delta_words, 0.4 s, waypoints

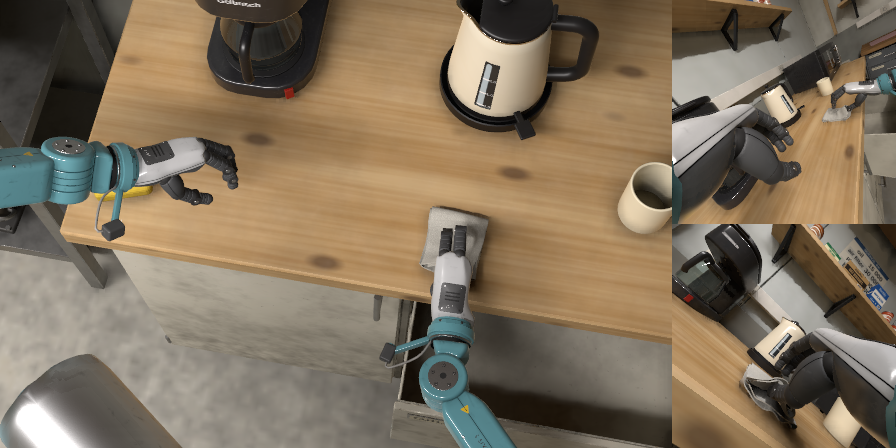R 138 1407 545, 14 64 75, 11 -76 64, 25, tips 15 27 124, 24 67 125, 7 67 125. L -198 1281 591, 43 90 -4, -77 35 -54, 26, tips 15 -26 124, 24 -67 126, 7 -67 125. Camera 2344, -2 92 38, 100 2 0

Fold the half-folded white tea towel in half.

R left 9 up 22 near 52 tipnear 5 tipleft 1 open 2t500498500i500502500m500501500 L right 0 open 1t500501501i500499500m500500500
